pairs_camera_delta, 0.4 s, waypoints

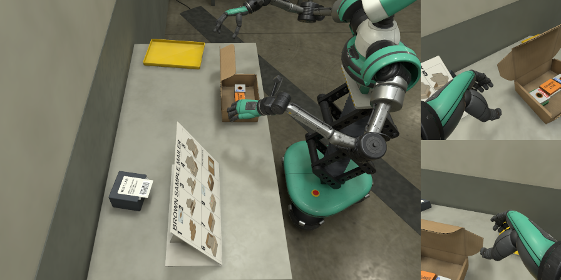R 75 -486 1634, -30 90 30, -95 -28 -13, 65, tips 15 12 125, 21 103 125, 4 81 125, -12 82 122, -27 83 109. L 126 -104 1414, -7 29 95, 98 20 1, 57, tips 15 -11 124, 21 -82 125, 4 -83 125, -12 -83 122, -27 -84 109. Base. Camera 1208, 0 -63 -77

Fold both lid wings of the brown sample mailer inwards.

R: position x=-32 y=+20 z=+68 rotation rx=-13.3 ry=+7.8 rz=-13.2 grip=-4 thumb thumb_x=+0 thumb_y=+1 thumb_z=+0 index index_x=+0 index_y=-8 index_z=+0 middle middle_x=+0 middle_y=-1 middle_z=+0 ring ring_x=+0 ring_y=-2 ring_z=+0 little little_x=+0 little_y=-1 little_z=+0 | L: position x=-83 y=-17 z=+10 rotation rx=+22.8 ry=+0.7 rz=-13.4 grip=-8 thumb thumb_x=+0 thumb_y=-3 thumb_z=+0 index index_x=+0 index_y=+2 index_z=+0 middle middle_x=+0 middle_y=+2 middle_z=+0 ring ring_x=+0 ring_y=+2 ring_z=+0 little little_x=+0 little_y=+1 little_z=+0 | base forward=+0 left=+0 turn_left=+0.0
